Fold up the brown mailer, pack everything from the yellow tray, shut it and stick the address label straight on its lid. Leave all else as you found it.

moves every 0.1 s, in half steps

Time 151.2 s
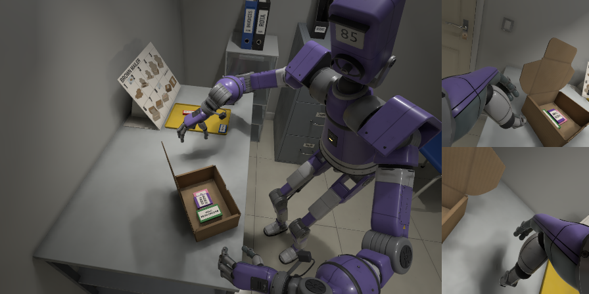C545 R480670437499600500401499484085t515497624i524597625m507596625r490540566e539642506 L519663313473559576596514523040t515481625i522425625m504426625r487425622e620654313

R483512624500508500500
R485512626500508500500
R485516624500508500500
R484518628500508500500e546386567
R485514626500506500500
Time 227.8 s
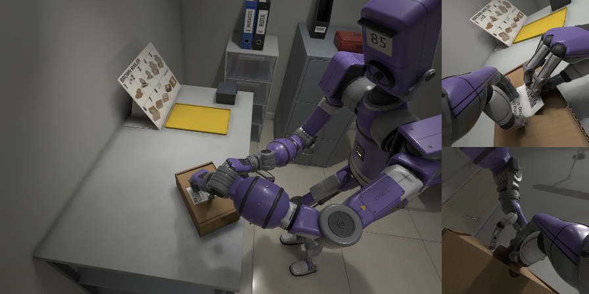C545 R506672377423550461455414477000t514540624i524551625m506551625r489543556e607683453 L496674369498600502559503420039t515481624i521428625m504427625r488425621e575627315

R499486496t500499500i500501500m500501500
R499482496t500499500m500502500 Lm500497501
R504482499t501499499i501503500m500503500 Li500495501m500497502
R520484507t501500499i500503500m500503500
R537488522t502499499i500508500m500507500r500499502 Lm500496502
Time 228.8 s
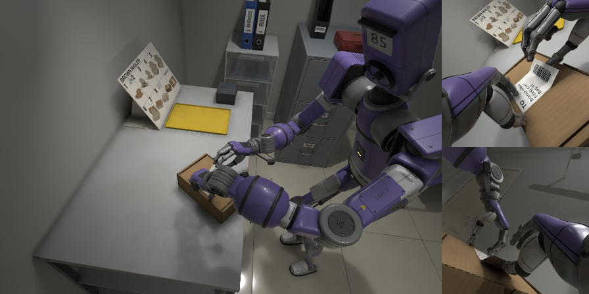C545 R507665395424551459455414476035t519519624i524569626m506569626r490541564e604679473 L496674369498600502559503419041t517479624i521422626m504422626r488425621e575627315

R440482602501496498500t495502499r500499502e462448592 Lt497502501i500503500m500501501
R440486596501494498500t496502500e467448581 Lt497499500i500504499m500502499
R440484594r500500501e469446572 Lt498494499i500506499m500504499
R445484593501496498500e475448564 Lt498496499
R450484587501496498500t500502501e482450556 Lt498498500i500502500
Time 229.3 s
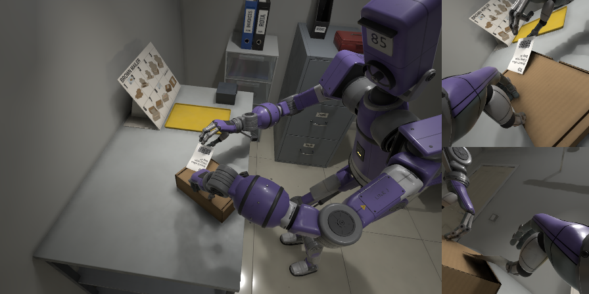C545 R493661420427553456455415473033t514521623i524569626m506569626r490540566e596666493 L496674369499600501559502420035t518477624i521429625m504425625r488425621e574627315

R467490558 Lt498500500i500499500
Lt498501500
R498500501 Lt498501500
Rt501501500 Lt498502501i500499500
hold
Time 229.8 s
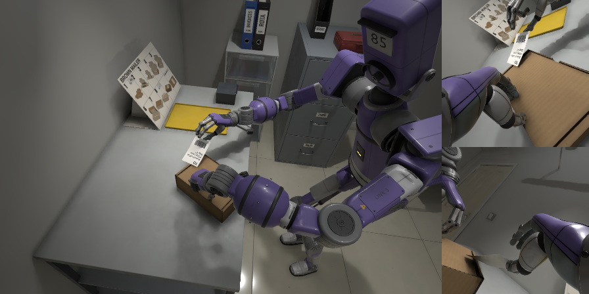C545 R490660425427553456455415473031t514523624i524569626m506569626r490540566e595661497 L496674369499600501559502420036t518477624i521427625m504426625r488425621e574627315

R499500498
R498492492 Li500499500
R497482488 Lt497504500
R495476489t501500501 Lt496505500
R494476491 Lm500499500
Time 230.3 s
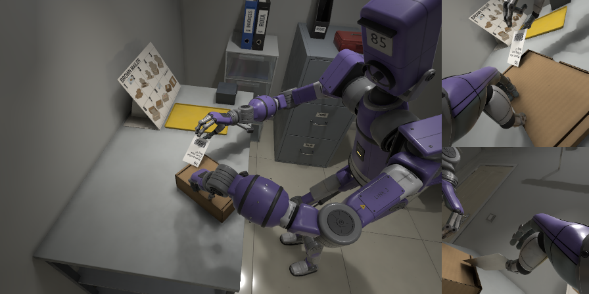C545 R489656423427553456455415473031t515523625i524569626m506569626r490540566e593660498 L496674369499600501559501420036t517478624i521426625m504427625r488425621e574627315

R494476491 Lt495506501
R495474489500498500500t501500500 Lt495506501
R497474488 Lt495507501
R497478490 Lt495507501
R498488492t500499499 Lt494507501
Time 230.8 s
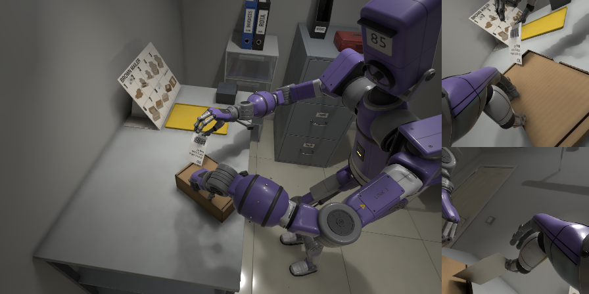C545 R489650421428553456455415472031t516523625i524569626m506569626r490540566e589655500 L496674369499600501559501420038t517479624i521426625m504425625r488425621e574627315

Lt494508501
R499500498t499499499
hold
Lt494509501
R498500499 L502510493t493512501i500497500m500498500r500498500
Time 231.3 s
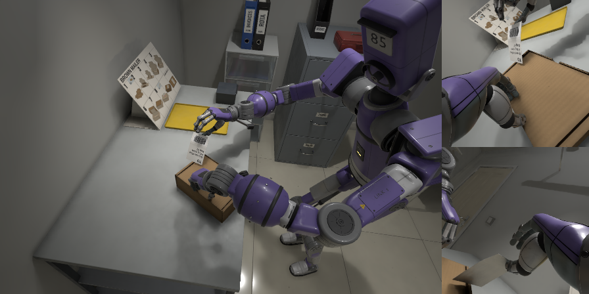C545 R489650421428553456455415472032t515522624i524569626m506569626r490540566e588655500 L496674369499600501559501420038t516479624i521426625m504425625r488425621e574627315

R497486495 L508486492500500500500t493519500i500491500m500492500r500492500
R496470486 L516456490500498500500t495525498i500486500m500487500r500487500
R505466472501504502500t500501501 L539440490502490501500t501519498i500484500m500484500r500484500
R516474457502506501500 L567452489502482499500t505506500i500488500m500488500r500488500
R526486442503508503500 L582468483500478500500t505498501m500493500r500493500
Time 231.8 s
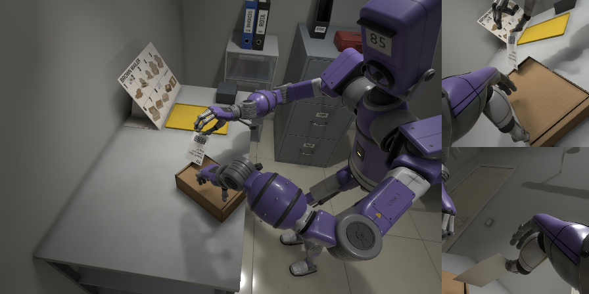C545 R490643414426553458455415473032t515523625i524569626m506569626r490540566e584653498 L506664366499600501567502425082t513504624i521407625m504407625r487407621e580624306

R530496434503510503500e487528458 L586478480500476500500e561484433
R530504434503510503500 L588484481500476500500e563484438
R529502435503510505500 L587484486501476498500
R528502433503510505500 L560488491501484498500
R528498431503512503500 L526494495
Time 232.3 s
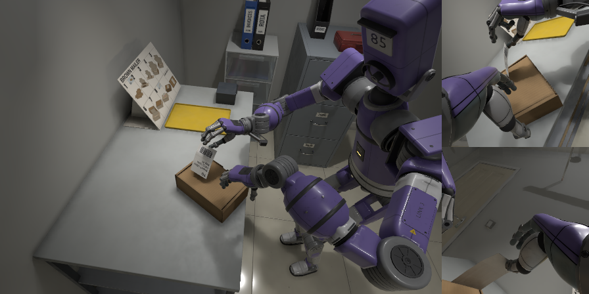C545 R498643397420551467456414475031t515523625i524569626m506569626r490540566e582662485 L525660362498600501579502439080t515501624i521406625m504406625r487405621e594621292

R529498428503512503500
R529500435503510503500e496526429 L498502501499500498500
R520500458503506503500
R508498483
Rt500500499
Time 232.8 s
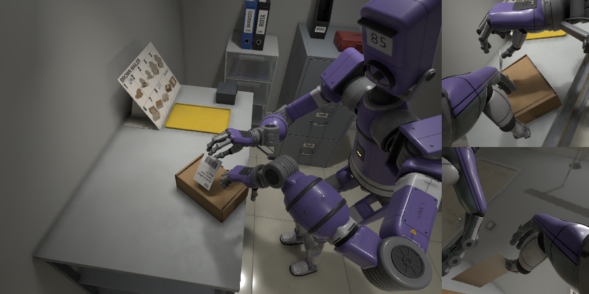C545 R502643386417549473456413476031t515523625i524569626m506569626r490540566e581668471 L525660362499600501579502439080t515501624i521406625m504406625r487405621e594620292

hold
hold
Rt499499500
hold
hold
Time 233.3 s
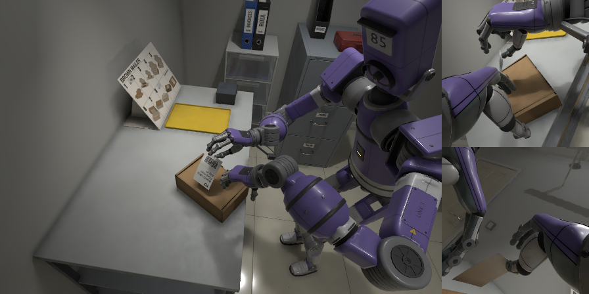C545 R502643386417549473456413475032t514522624i524569626m506569626r490540566e581668471 L525660362499600501579501439080t515501624i521406625m504406625r487405621e594620292

hold
hold
hold
Rt501500501
hold
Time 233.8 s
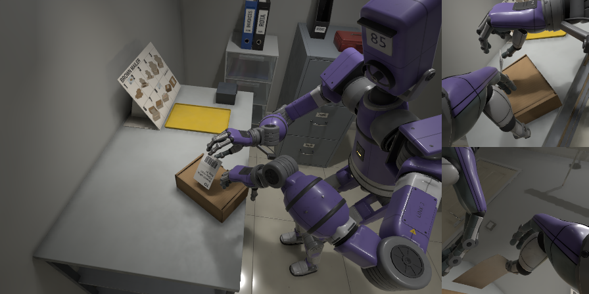C545 R502643386418549473456413475032t515522625i524569626m506569626r490540566e581668471 L525660362499600501579502439080t515501624i521406625m504406625r487405621e594620292

hold
Rt500501500
hold
hold
hold
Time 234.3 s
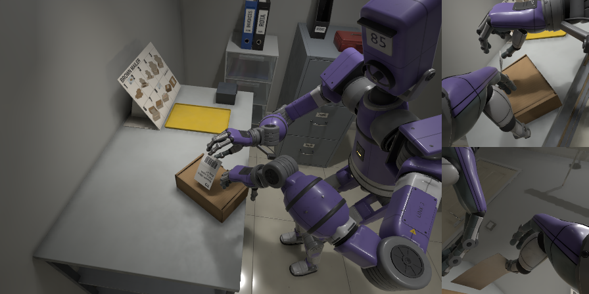C545 R502643386418549473456413475031t515523625i524569626m506569626r490540566e581668471 L525660362499600501579502439080t515501624i521406625m504406625r487405621e594620292

R489512505 Lt500501500i500498500m500498500r500498500
R480524511500498500500 Lt500506500i500494500m500494500r500494500
R483530513t500500499
R491532513502498499500
R504532514
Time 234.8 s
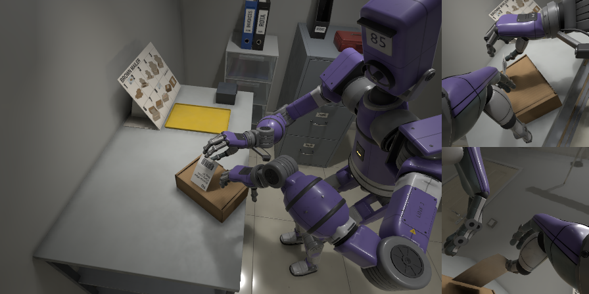C545 R499649389418550472456414474031t515523624i524569626m506569626r490540566e583668473 L525660362499600501579502439092t515507624i521400625m504400625r487400622e594620292

R513532517t500499500
R517532518
R517530518 L499502502
R514532515e526510514 L484510510
R514538513e528512511 L468518519
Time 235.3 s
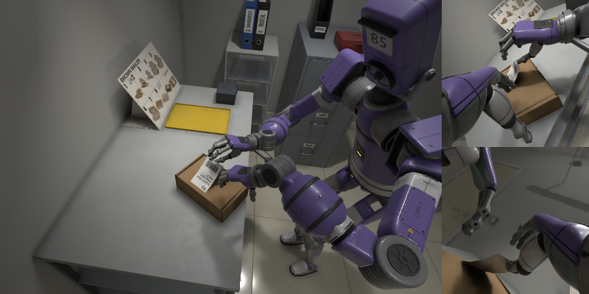C545 R503658393418550472457414474032t515522624i524569626m506569626r490540566e590671477 L523661364499600501579502439092t515507624i521400625m504400625r487400622e593621293

R511540512e529512509 L458522523
R509538512e529512507 L459520525
R506534509e525510500 L463518524
R503530503e517510495 L466518521500502500500
R499518498e509506496 L479512514
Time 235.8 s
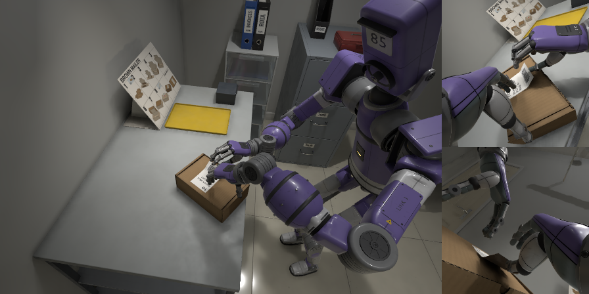C545 R505667395418550472456414474032t515522624i524569626m506569626r490540566e596674478 L513666370500600501578501438092t515507624i521400625m504400625r487400622e585624300

Rt500500501
L500498500
hold
R500500500t500501500
hold
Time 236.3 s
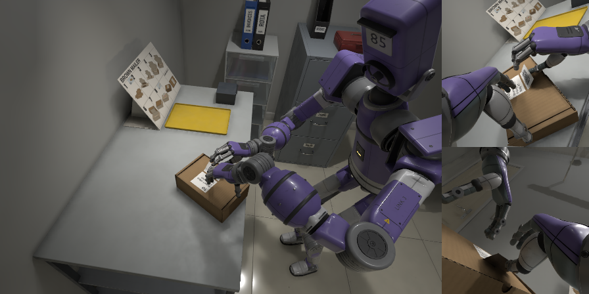C545 R505667395418550472456414474032t515523625i524569626m506569626r490540566e597674477 L513666370499600501579501438092t515507624i521400625m504400625r487400622e584624301

L498500501
hold
hold
hold
L481512515
L466526529
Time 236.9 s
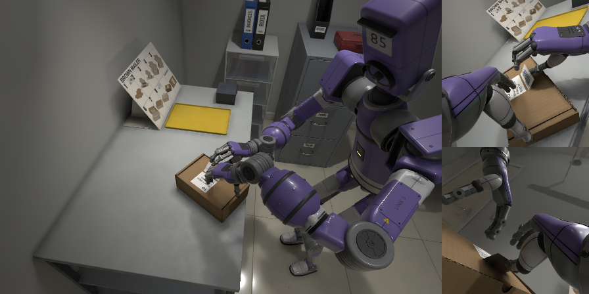C545 R505667395418550472456414474031t515523625i524569626m506569626r490540566e597674477 L511667371499600501579501438092t515507624i521400625m504400625r487400622e583624303

Rt500499500 L468536527
L481534513
L493532504
Rt500499500 L498530501
R498502499509500494500t500500499 L500520500
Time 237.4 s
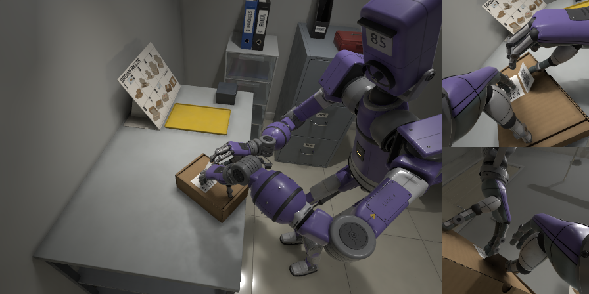C545 R505667395418550472456414474032t515522625i524569626m506569626r490540566e597674477 L507674375499600502578502438092t515507624i521400625m504401625r487400622e580628308

R498504499517500487500t500500499
R498506499522500482500 Lt500499500m500498501
R498508499522500480500
R497510497522500480500
R495510497522500480500 Lm500497501
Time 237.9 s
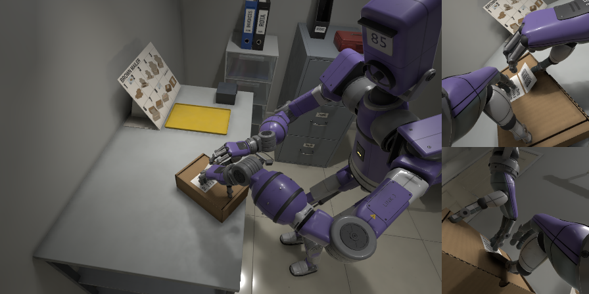C545 R505669395426565482445427460032t514522624i524569626m506570626r490540566e587668480 L507675375498600502578503438092t515508624i521400625m504401625r487400622e580629308

R495510497524500481500 Lt501498500
R496508499522500482500t502501501
R499504504517500485500 Lm500497501
R502502508510500489500
R504500509509500494500t500501500 L500514500m500496501
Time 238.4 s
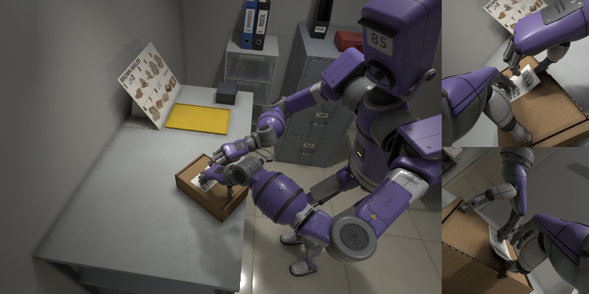C545 R505671396436577494436442450032t516523625i524569626m506570626r490540566e579662481 L507675375497600502578503438092t515507624i521400625m504401625r487400622e580629307

R506500507507500494500t499502500e488486509 Lt500498501
Re492488508
R499500502 Lt500497501m500495501
hold
Lm500494501
hold
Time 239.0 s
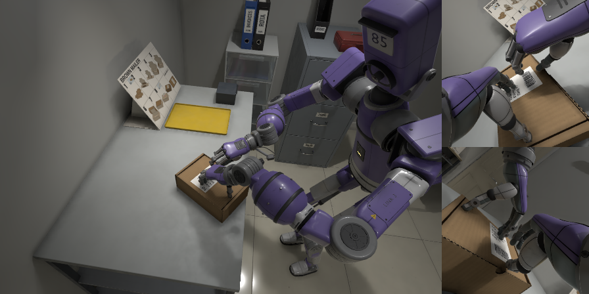C545 R506671397438578496434446448030t515525625i524569626m506570626r490540566e578660482 L506675375497600502578503438091t515507624i521400625m504401626r487400622e580629308

Lm500494501
hold
R496500499 Lm500493501
Lm500493500
hold
Lm500493500
Lm500494500
R499490502 L499504498
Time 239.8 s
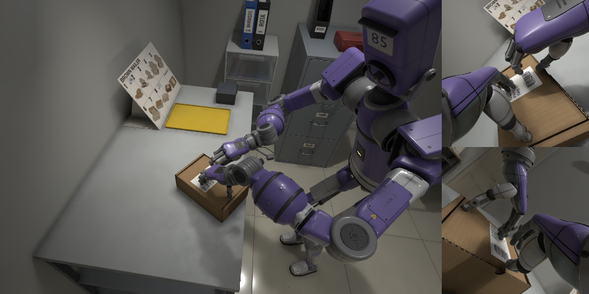C545 R506671397438578496434446448030t515525625i524569626m506570626r490540566e578660482 L506675375497600502579503438092t515507624i521400625m504399626r487400622e580629307

R502470508 L496484499
R504450522498500501500 L483476492
R510442539495500503500 L468482481t500501500m500503500
R513442559490500509500 L471504476500500500500m500505500
R513448573487500512500 L484524488m500505500
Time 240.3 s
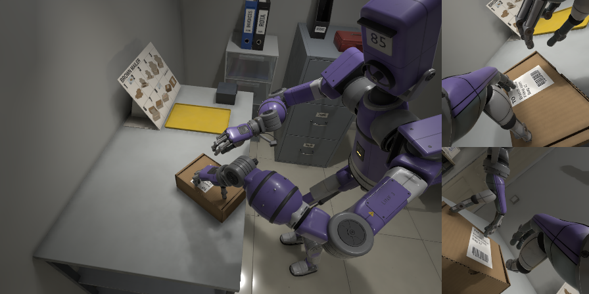C545 R508658406435576492437440451030t515525625i524569626m506570626r490540566e579656489 L501673371499600502578502438092t515506625i521400625m504398626r487400622e578627309

R510452580485500512500 L497526497
R511452584483500515500e552456588 L501516502
R511452582483500515500 L504502501m500501500e498492499
R506452585483500515500 L508484506
R502462565486500510500 L518476522
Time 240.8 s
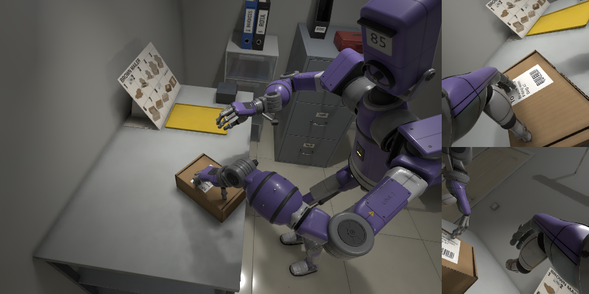C545 R510644427426565482445426460030t515525625i524569626m506570626r490540566e593644511 L502672372499600502579502438092t515506625i521400625m504400625r487400622e579627309

R502482532 L536482542
L550492559
L554500566
L543506555
L523514531
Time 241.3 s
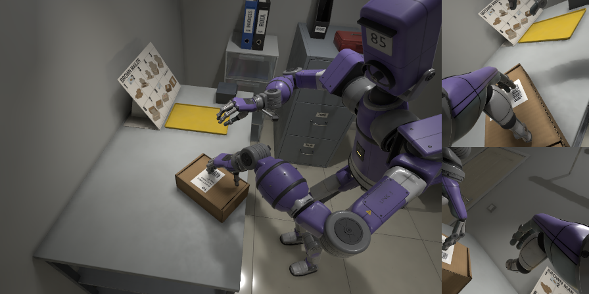C545 R510643430426564481446425462030t515525625i524569626m506570626r490540566e596641514 L513672386499600501579502438092t515506625i521400625m504400625r487400622e578628310

L506522509
L500524500
L498520499
hold
Lm500499500
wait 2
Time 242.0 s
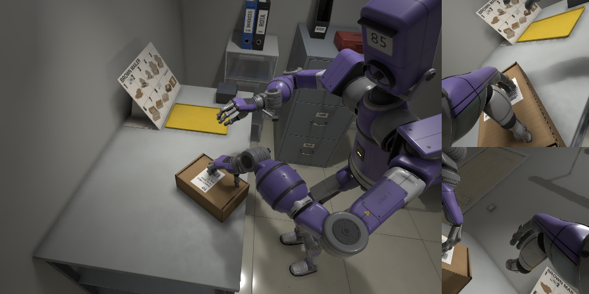C545 R510643430426564481446425462030t515525625i524569626m506570626r490540566e596641514 L513675387498600502578503438092t515507624i521400625m504401625r487400622e578630311

Lm500498501
R500500500
R502500499
hold
Lm499497500
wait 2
R493500506t500495500i500505500m500504500 L499480498
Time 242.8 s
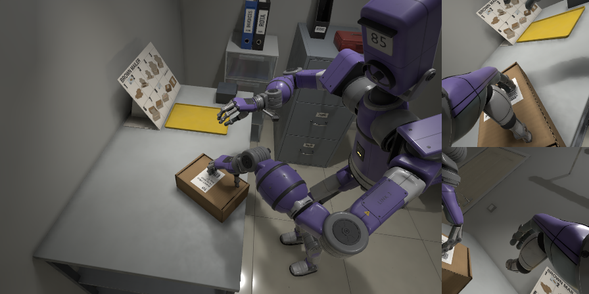C545 R511643430426564481446425462030t515524625i524569626m506570626r490540566e596641514 L514675387498600502578502438092t515507625i521400625m504400625r487400622e578630311

R487498512t500490500i500510500m500510500 L501450496t500500499m500497500e491468496
R486494516t500485500i500515500m500515500 L505428486m501500500
R488494516t500483500i500517500m500517500 L516426473t500501500m501501500
R487494514t500482500i500518500m500517500 L528434456m500502500
R487494512t500484500i499514500m500515500 L536440439
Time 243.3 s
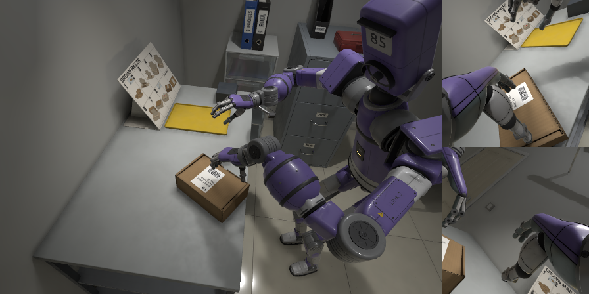C545 R507642433426564481446425462076t515502625i524593626m506593626r490540566e596638516 L518658380498600502579502438093t515508624i521400625m504399625r487400622e580622305

R487494514i499509499m500509499 L538442432t500499500
R488496516 L540438430
R488498516 L543436427
R489500513m500501500 L543444433e554466453
R494500508 L526466458
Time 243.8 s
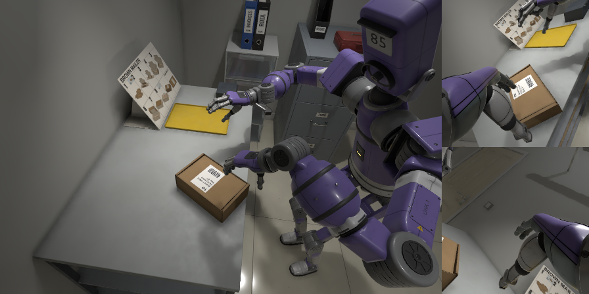C545 R504641437426564481446425462090t515494625i523599625m506599625r490540566e597636517 L528643362498600502579502438092t515507624i521400625m504399625r487400622e593614292

L510486483
hold
hold
hold
hold
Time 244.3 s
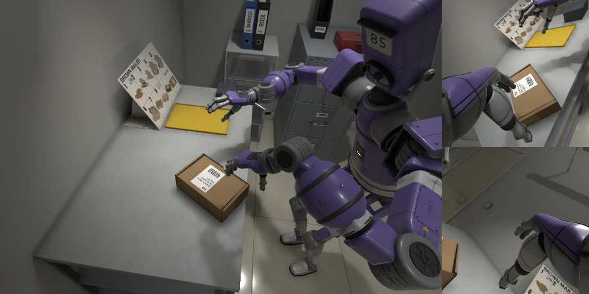C545 R504641437426564481446425462090t515494625i523599625m506599625r490540566e597636517 L528642361499600501579502438092t515507624i521400625m504399625r487400622e595613290

hold
hold
hold
hold
hold
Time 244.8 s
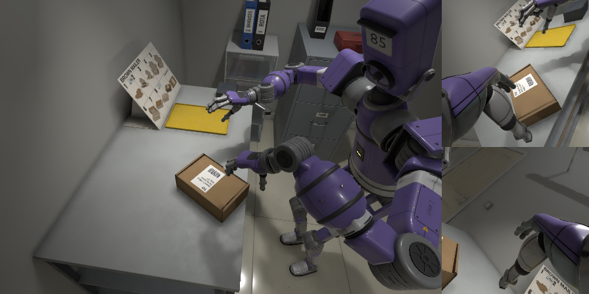C545 R504641437426564481446425462090t515494625i523599625m506599625r490540566e597636517 L528642361499600501579502438092t515507624i521400625m504399625r487400622e595613290

done
